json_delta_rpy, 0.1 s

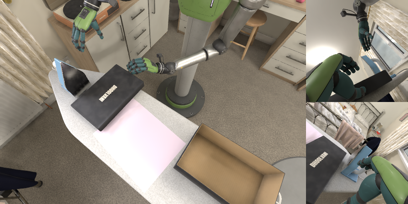R 556 -321 1081, 13 -1 -99, 98 -11 14, 96, tips 15 -12 123, 21 106 124, 4 106 125, -12 107 121, -28 105 102. L 501 -169 924, 72 -65 -24, -18 16 -97, 47, tips 15 -16 124, 21 -78 125, 4 -78 125, -12 -78 121, -28 -80 109. Camera 900 217 1588, -39 -25 -89, -51 86 -2

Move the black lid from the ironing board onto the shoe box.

{"left": {"position": {"x": 6.0, "y": -1.2, "z": -0.6}}}
